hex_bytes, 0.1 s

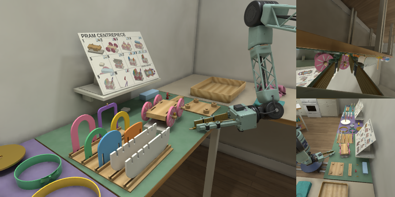R 251 439 848, -98 19 -7, 7 0 -100, 30. Base. Camera 462, 0 34 94, 100 0 0

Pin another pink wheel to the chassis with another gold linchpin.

802802837800800800D4C800800800
